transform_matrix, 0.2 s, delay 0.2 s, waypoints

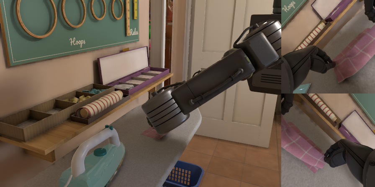R 439 -112 941, 16 1 -99, 98 7 16, 0, tips 14 38 102, 18 50 105, 4 48 104, -11 45 102, -23 47 92. L 445 83 944, 16 -3 -99, -98 11 -16, 0, tips 15 -37 102, 18 -48 105, 3 -48 105, -11 -42 102, -23 -44 92. Base. Camera 37 911 1366, 48 -82 -30, -87 -50 0
right matrix: -0.076 0.984 0.159 0.439 0.997 0.075 0.012 -0.112 0.000 0.160 -0.987 0.941; gripper: 0.000; thumb: 0.014 0.038 0.102; index: 0.018 0.050 0.105; middle: 0.004 0.048 0.104; ring: -0.011 0.045 0.102; little: -0.023 0.047 0.092
left matrix: -0.115 -0.981 0.156 0.445 -0.993 0.112 -0.025 0.083 0.007 -0.158 -0.987 0.944; gripper: 0.000; thumb: 0.015 -0.037 0.102; index: 0.018 -0.048 0.105; middle: 0.003 -0.048 0.105; ring: -0.011 -0.042 0.102; little: -0.023 -0.044 0.092
base: 0.000 0.000 0.000

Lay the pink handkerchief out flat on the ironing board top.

right matrix: -0.041 0.994 0.100 0.463 0.999 0.041 0.004 -0.116 0.000 0.100 -0.995 0.924; thumb: 0.014 0.047 0.098; index: 0.017 0.042 0.102; middle: 0.004 0.046 0.103; ring: -0.011 0.046 0.102
left matrix: -0.088 -0.991 0.100 0.470 -0.996 0.088 -0.014 0.080 0.005 -0.101 -0.995 0.925; thumb: 0.014 -0.047 0.098; index: 0.017 -0.038 0.101; middle: 0.003 -0.043 0.103; ring: -0.011 -0.043 0.102
